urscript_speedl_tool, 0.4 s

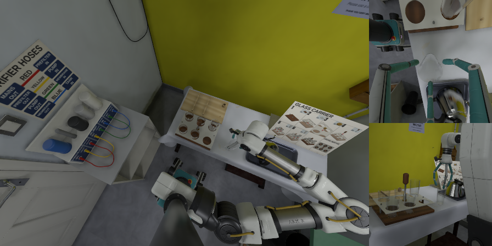R 326 860 182, 0 100 0, 87 0 50, 75, tips 0 -43 200, 39 22 200, -38 22 200. Base. Camera 994, -1 93 36, 100 1 0

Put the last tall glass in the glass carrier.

speedl(in_tool([0.000, 0.000, 0.000, 0.00, 0.00, 0.00]), a=5)
rq_move(168)
set_thumb([0.000, 0.016, 0.000])
set_index([-0.015, -0.006, 0.000])
set_middle([0.012, -0.009, 0.000])
set_base([0.000, 0.000, 0.000])
